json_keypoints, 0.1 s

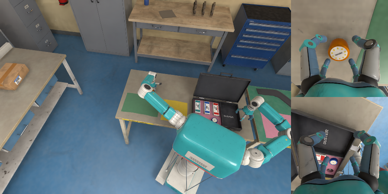R 450 -180 151, 0 0 -100, -100 8 0, 90, tips 0 -52 123, 52 0 123, 0 52 123, -52 0 123. L 350 671 31, 1 0 -100, -38 -92 -1, 82, tips 0 48 123, 48 0 123, 0 -48 123, -47 0 123. Base. Camera -564 162 1360, 49 31 -82, 54 -84 1
{"right": {"points": [449.5, -179.9, 271.4, 504.6, -184.6, 151.4, 394.5, -175.6, 151.4], "thumb": [0.0, -51.7, 123.0], "index": [51.7, 0.0, 123.4], "middle": [0.0, 52.1, 123.1], "ring": [-51.7, 0.0, 122.9]}, "left": {"points": [348.6, 670.2, 150.6, 330.1, 623.5, 30.3, 368.9, 717.7, 30.9], "thumb": [0.0, 47.8, 123.4], "index": [47.5, 0.0, 122.9], "middle": [0.0, -47.5, 123.1], "ring": [-47.2, 0.0, 123.3]}, "base": [0.0, 0.0, 0.000]}

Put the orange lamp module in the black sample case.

{"right": {"points": [449.8, -179.8, 271.3, 504.6, -184.6, 151.3, 394.9, -175.6, 151.3], "thumb": [0.0, -52.2, 123.0], "index": [51.9, 0.0, 123.5], "middle": [0.0, 52.3, 123.2], "ring": [-51.3, 0.0, 122.9]}, "left": {"points": [348.8, 670.3, 150.9, 331.2, 625.6, 30.6, 368.3, 715.6, 31.2], "thumb": [0.0, 43.8, 123.4], "index": [43.5, 0.0, 122.9], "middle": [0.0, -43.5, 123.1], "ring": [-43.2, 0.0, 123.3]}, "base": [0.1, 0.0, 0.000]}
